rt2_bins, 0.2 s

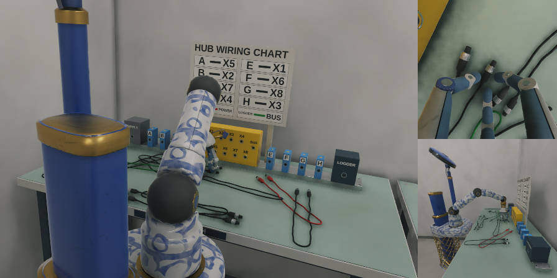R 577 242 21, 6 -24 -97, -96 -28 0, 27, tips 0 -22 147, 19 11 146, -19 11 146. Base. Camera -481 -431 545, 80 51 -31, 55 -83 6

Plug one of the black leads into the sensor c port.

0 128 128 124 128 128 128 205 128 128 128 128 128 128 128 128 128 128 128 128
